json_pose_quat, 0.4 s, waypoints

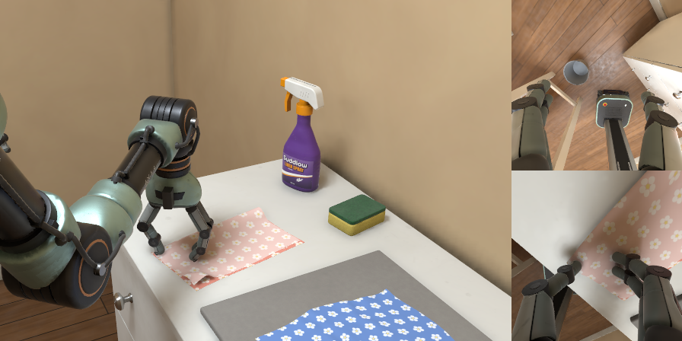R 534 -254 877, 0 -2 -100, 18 -98 2, 44, tips 0 -31 145, 12 30 146, -12 30 147. L 656 238 952, 0 0 -100, 0 -100 0, 126, tips 0 75 145, 12 -74 147, -12 -74 147. Camera -279 -621 1477, 86 24 -45, 28 -96 2
{"right": {"position": [0.534, -0.254, 0.877], "rotation": [0.009, 0.996, 0.092, -0.001], "gripper": 0.044, "thumb": [0.000, -0.031, 0.145], "index": [0.012, 0.030, 0.146], "middle": [-0.012, 0.030, 0.147]}, "left": {"position": [0.656, 0.238, 0.952], "rotation": [0.000, -1.000, 0.000, 0.001], "gripper": 0.126, "thumb": [0.000, 0.075, 0.145], "index": [0.012, -0.074, 0.147], "middle": [-0.012, -0.074, 0.147]}}

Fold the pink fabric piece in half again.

{"right": {"position": [0.535, -0.257, 0.874], "rotation": [0.011, 0.996, 0.088, -0.004], "gripper": 0.034, "thumb": [0.000, -0.023, 0.143], "index": [0.012, 0.024, 0.145], "middle": [-0.012, 0.023, 0.145]}, "left": {"position": [0.657, 0.238, 0.952]}}
